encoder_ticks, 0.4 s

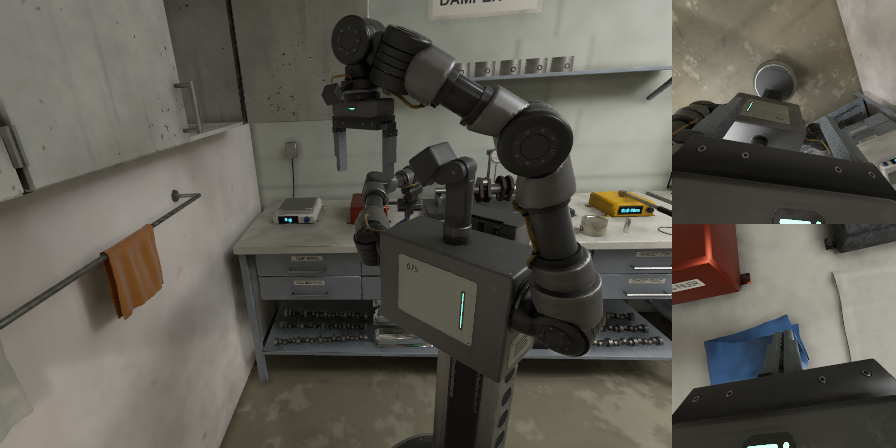R joints 72 135 119 53 65 -9 34, -549 -633 994, -39 -43 -82, -74 67 0, 3. L joints 166 -7 -122 52 18 115 -106, 315 -40 1469, 0 0 -100, 0 -100 0, 110. Torso joints 679. Camera 764 424 1611, -59 -73 -36, -76 64 -6
2864,3581,3399,2654,2785,1940,2440,3,3939,1966,657,2642,2258,3361,847,110,679

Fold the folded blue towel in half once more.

2927,3617,3409,2534,2722,1980,2482,0,3939,1966,657,2643,2258,3361,847,110,679
